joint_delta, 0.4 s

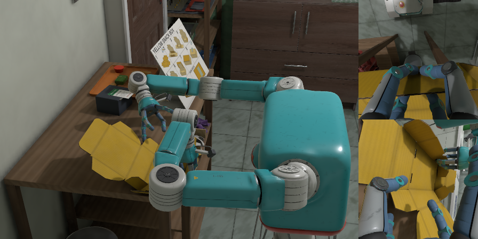R joints 79 33 -42 43 124 -111 -35, 524 -135 74, -54 68 -50, 47 74 48, 49, tips 0 -31 123, 91 0 113, 0 32 123, -77 0 121. L joints 91 38 -65 112 -85 96 -137, 379 68 30, 1 -1 -100, -64 77 -1, 6, tips 0 13 117, 8 0 122, 0 -7 122, -5 0 120. Torso joints 320. Base. Camera 121 1248 953, 20 -84 -51, -98 -22 -2

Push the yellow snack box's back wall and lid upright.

R424512528691527696585499t500500500i500500500m500499500r500500500 L500499500499501500499494t500496498i471496477m501529475r524500480 B500500500
